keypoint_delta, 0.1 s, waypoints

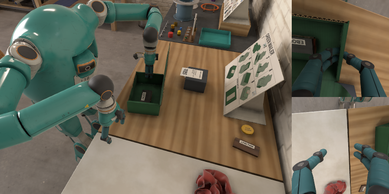R -106 600 446, 5 99 13, 34 -14 93, 69, tips 0 -44 146, 12 42 147, -12 42 147. L 28 678 872, 0 100 0, 7 0 100, 3, tips 0 12 144, 12 -8 145, -12 -9 146. Base. Camera 742, 1 70 72, 100 -1 0

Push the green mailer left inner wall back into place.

R500499501498501493501502502t500500500i500500500m500501500 L492501502497500496502500505t500474485i500520490m500522488 B500500500
